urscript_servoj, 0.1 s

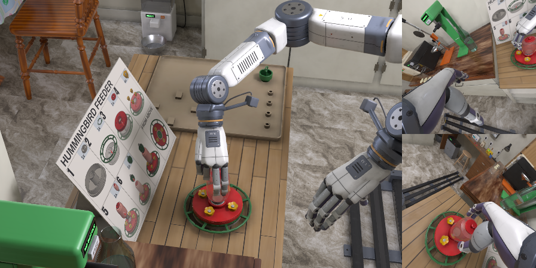R joints 80 53 -89 81 115 -58 -55, 588 -248 118, -1 0 -100, 29 96 0, 68, tips 15 5 124, 24 88 125, 6 88 125, -10 40 66, -22 39 59. L joints 105 31 -91 127 -113 91 -84, 457 46 273, 0 0 -100, -100 0 0, 96, tips 15 12 123, 21 -106 124, 4 -106 125, -13 -107 122, -28 -104 102. Torso joints 739. Base. Camera 958 630 1099, -26 -70 -66, -94 35 0
servoj([1.3883, 0.9275, -1.5489, 1.4191, 2.0059, -1.0173, -0.9652]) # right
rq_move(75) # right
set_thumb([0.015, 0.005, 0.124]) # right
set_index([0.024, 0.088, 0.125]) # right
set_middle([0.006, 0.088, 0.125]) # right
set_ring([-0.010, 0.040, 0.066]) # right
set_little([-0.022, 0.039, 0.059]) # right
servoj([1.8287, 0.5385, -1.5907, 2.2080, -1.9694, 1.5936, -1.4730]) # left
rq_move(0) # left
set_thumb([0.015, 0.012, 0.123]) # left
set_index([0.021, -0.106, 0.124]) # left
set_middle([0.004, -0.106, 0.125]) # left
set_ring([-0.013, -0.107, 0.122]) # left
set_little([-0.028, -0.104, 0.102]) # left
set_torso([0.739])
set_base([0.000, 0.000, 0.0000])

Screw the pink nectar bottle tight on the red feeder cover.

servoj([1.3674, 0.7839, -1.4864, 1.1755, 2.1106, -1.3564, -1.4513]) # right
servoj([1.8286, 0.5397, -1.5904, 2.2091, -1.9688, 1.5932, -1.4732]) # left
set_base([0.000, 0.000, -0.0001])
